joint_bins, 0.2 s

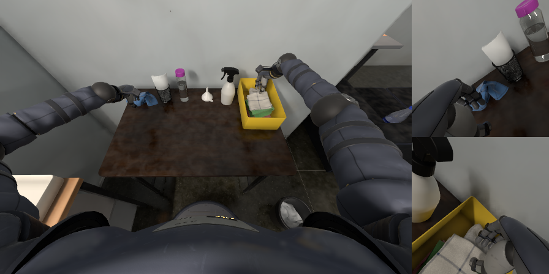R joints 75 23 -73 29 76 -50 -4, 770 -303 789, -6 -1 -100, 99 14 -6, 28, tips 15 26 124, 21 68 126, 4 68 125, -13 69 122, -27 71 109. L joints 70 60 -84 90 42 -44 56, 650 360 803, 17 2 -98, -98 -9 -18, 32, tips 15 -24 124, 21 -70 126, 4 -70 125, -13 -71 122, -28 -72 109. Torso joints 604. Base. Head 0 57. Camera 120 0 1301, 54 0 -84, 0 -100 0

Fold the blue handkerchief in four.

134 140 121 151 128 121 142 73 128 128 128 128 128 128 128 128 128 128 128 128 128 128 128 128 128 128 128 128 128 128 85 128 128 128 128 128 128 128 128 128 128 128 128 128 128 128 127 128 128 128 128 128
